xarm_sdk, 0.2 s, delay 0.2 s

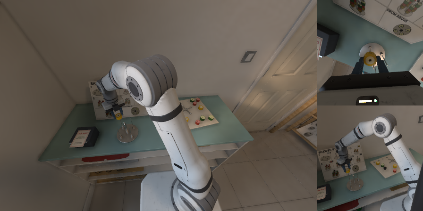R 477 361 160, 0 0 -100, 53 -85 0, 38. Base. Camera 6 143 671, 72 -6 -69, -9 -100 0
arm.set_servo_cartesian([476.6, 361.1, 159.8, 179.9, -0.2, 32.2])
arm.set_gripper_position(290)
base.move(0.0, 0.0, 0.0)

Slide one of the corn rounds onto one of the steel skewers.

arm.set_servo_cartesian([476.2, 361.5, 116.1, 179.9, -0.2, 32.2])
arm.set_gripper_position(3)
base.move(-0.1, 0.0, 0.0)
